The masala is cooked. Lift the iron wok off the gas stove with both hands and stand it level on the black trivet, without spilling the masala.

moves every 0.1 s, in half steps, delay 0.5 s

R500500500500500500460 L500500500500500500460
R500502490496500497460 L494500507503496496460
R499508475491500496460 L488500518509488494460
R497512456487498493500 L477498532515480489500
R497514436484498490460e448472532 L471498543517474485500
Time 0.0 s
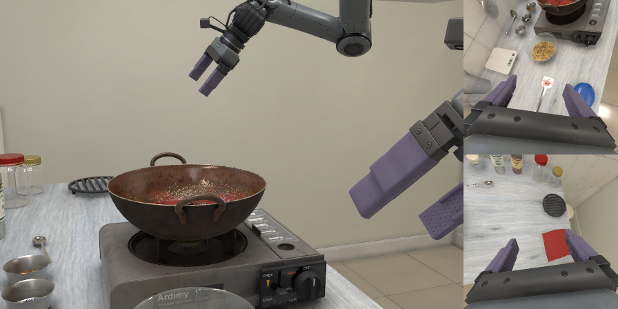C512 R476524571438578507467466588094e585489595 L538539350443574535579537549094e628430334

R495514425482498488460e436462540 L465496550520474484460
R498514424480498488473e433476525 L462496553520474484464
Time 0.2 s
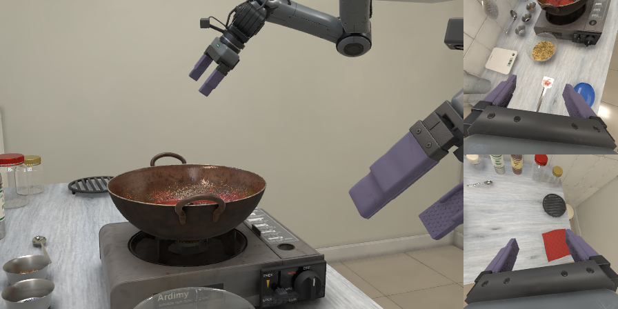C512 R476524571438578507467466588094e585489595 L538539350444575535579536550094e628430334

R498514420480498488500e430476522 L464496554518472483500
R498514420480498488500e425462525 L464494554518472483500
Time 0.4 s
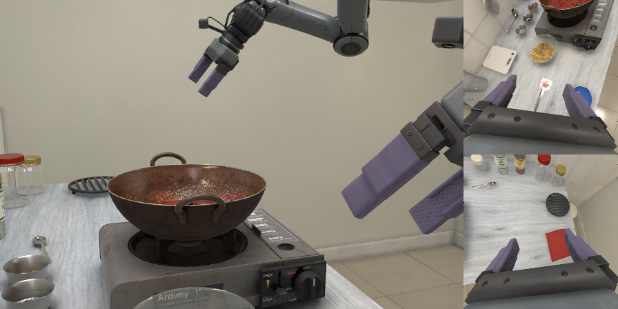C512 R476525567440580503466471589085e584489596 L536539353444575535577531556093e628431333

R496512422482498488500 L462494555519472486500
R496512422482498488500 L462496553519472486500
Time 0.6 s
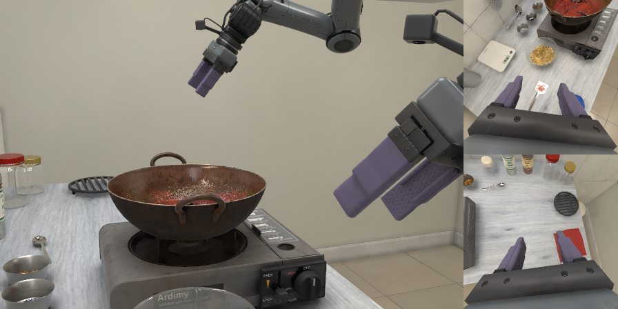C512 R475526559443582498465478591056e578486599 L532539358445576535572522566064e628434333

R498512420481500486500 L464496554520472484500
R500512420481500486500 L464496554518472483500
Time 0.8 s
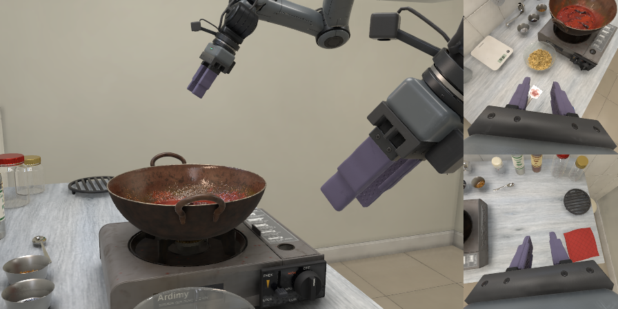C512 R475528553446584493464484592036e571483602 L529539362446576535568515572043e628440333

R498510422482498486500 L462498553518472483500
R498512422482498486500e453534463 L464500554518470483500
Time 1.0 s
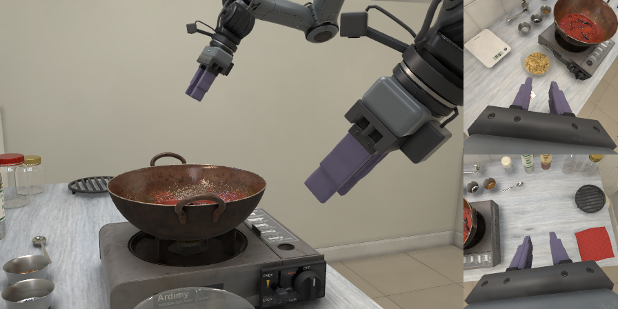C512 R475530542451586485462494592036e562479605 L524538370447577535558503581035e627446333

R496514422482498486500e457532462 L462502553517470485500
R498518420482498486500e456524466 L464504554517472485500
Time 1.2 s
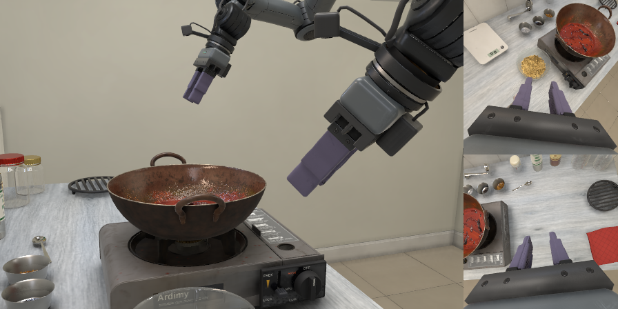C512 R474531533455587479462503592036e554478605 L520537376448578535549494587035e625454334

R498520424482498486500 L462510553518472483500
R497522426483500484500 L461514551518470483500
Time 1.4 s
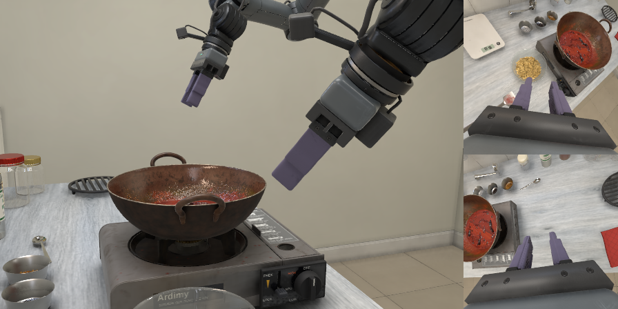C512 R474533524460587473462511592036e547478604 L516537382449579535538485591035e622462335

R497526428483500484500 L464520546517470485500
R496532434485498485500 L467528540515470485500
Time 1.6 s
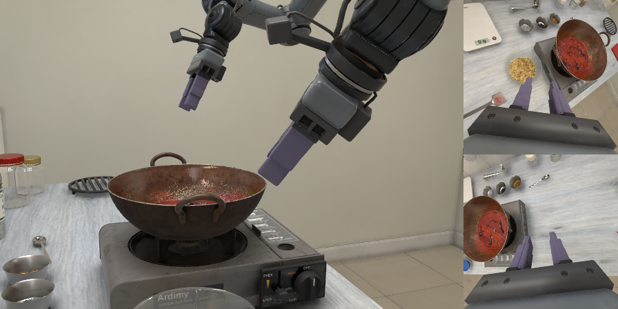C512 R474534516464588467463519591036e541482600 L512537388450579534526476594035e617469337

R497534448486498487500 L471528531515474485500
R495528466488500489500 L479524520513478488500
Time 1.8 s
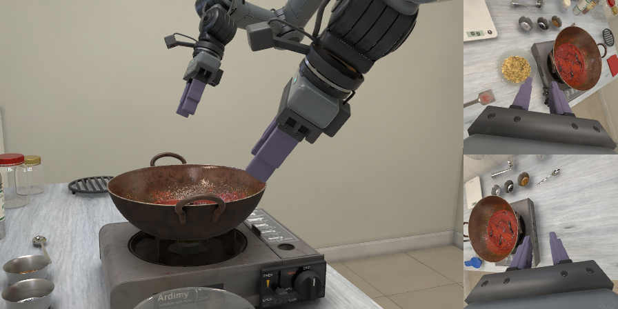C512 R474536507469587461463527589036e536485596 L508538394451580534515469594035e612476340

R500518482491500492500 L490516510508484493500
hold
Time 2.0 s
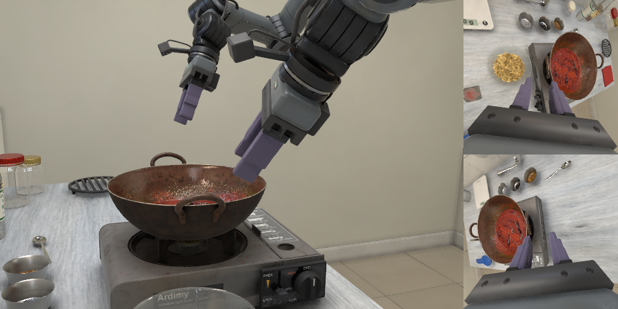C512 R473539499475586456465535587036e533490590 L503540399452581534502462592035e606482343

hold
hold
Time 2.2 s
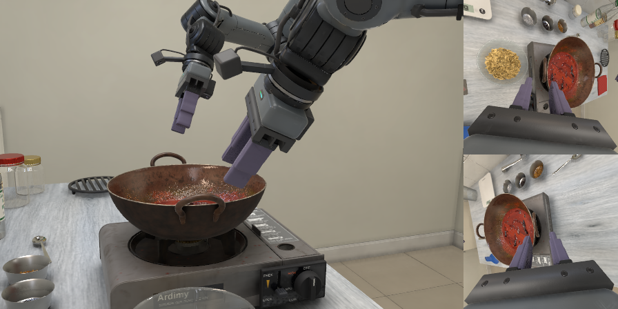C512 R473543492480585451467541585036e531494585 L500543403453581534489457589035e601487347

L500500500
R498502498 L498502502
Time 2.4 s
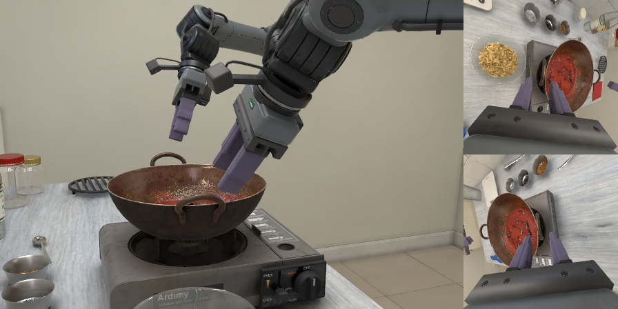C512 R472545489483583447469546583036e531497582 L498545405454582534480453586035e598490349

R491510492500498500500 L488508508
R485520483 L479518514
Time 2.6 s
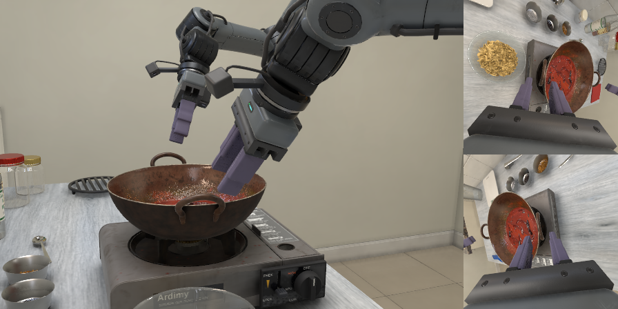C512 R472546488484583447469547583036e531497581 L498546405453582534479453586035e597491350

R485532474 L472532519
R488540471 L471542520
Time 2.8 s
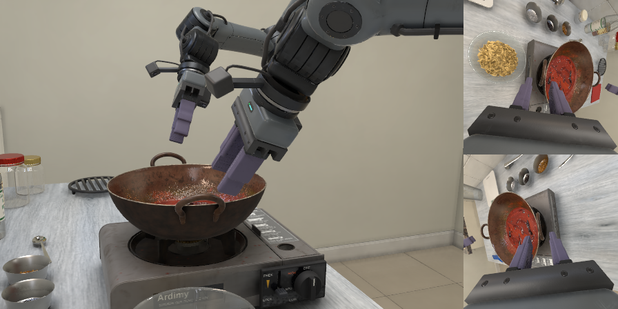C512 R472546488484583447469547583036e531497581 L498546405453582533479453586035e598491350

R491538476 L478538518
R494528482 L483528513
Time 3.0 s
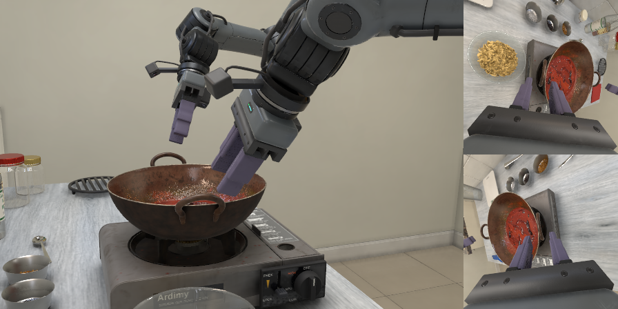C512 R472546488484583447469547583036e531497581 L497546406453582533479453586035e597491350

L491514506500498500500
R500504498
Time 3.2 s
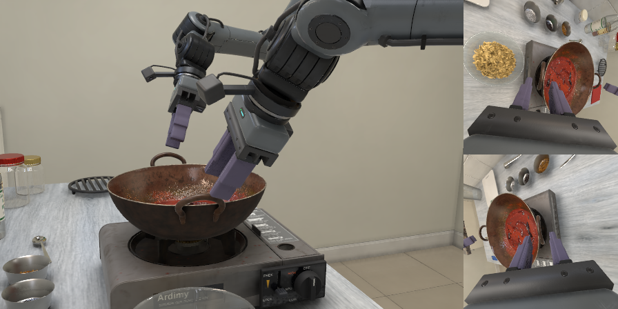C512 R470549486484583447468547582036e530498579 L494549407453582534479453586035e595493352

hold
hold
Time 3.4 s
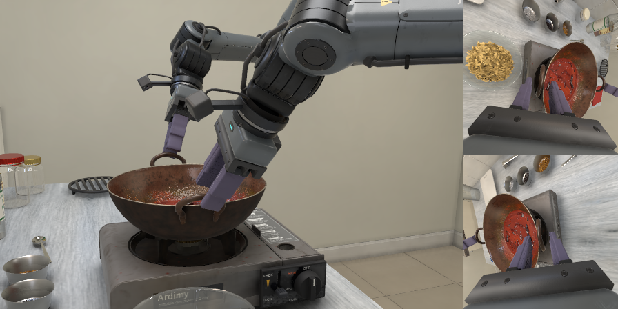C512 R469554483485583447468547582036e529501575 L491554410454582534479453586035e593495355

R500500500500500500464 L500500500500500500464
hold
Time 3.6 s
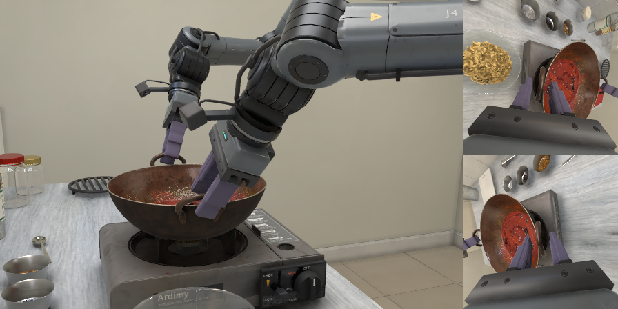C512 R468556481484583447468547582036e529502573 L490556411453582534479453586035e591497356

hold
hold
